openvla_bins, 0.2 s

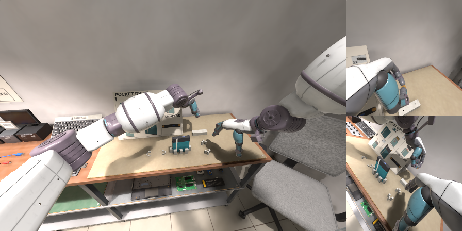R 258 132 563, 0 80 61, -48 -53 70, 119, tips 21 -14 152, 30 130 154, 6 130 154. L 152 -10 709, 53 69 49, -2 59 -81, 0, tips 24 -43 133, 27 -70 135, 9 -55 78. Camera 588, 0 -79 -61

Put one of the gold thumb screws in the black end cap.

128 128 128 128 128 128 255 128 128 128 128 128 128 128 128 128 100 131 91 126 152 81 0 128 129 128 128 128 128 128 128 128
